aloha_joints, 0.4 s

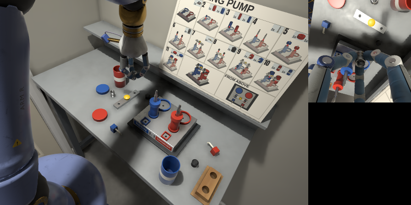R joints -15 19 -6 94 2 67 18, 509 80 194, 1 0 -100, 98 -17 1, 15, tips 0 -14 146, 14 8 146, -14 8 146. Torso joints 530. Base. Camera 105 -231 589, 61 32 -73, 54 -84 8
[-0.260, 0.327, -0.107, 1.643, 0.038, 1.168, 0.320, 0.10, 0.000, -0.014, 0.146, 0.014, 0.008, 0.146, -0.014, 0.008, 0.146, 0.530, 0.000, 0.000, 0.000]

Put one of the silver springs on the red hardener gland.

[-0.164, 0.267, -0.144, 1.615, 0.040, 1.262, 0.190, 0.00, 0.000, -0.006, 0.143, 0.003, 0.002, 0.140, -0.004, 0.002, 0.141, 0.530, 0.000, 0.000, 0.000]
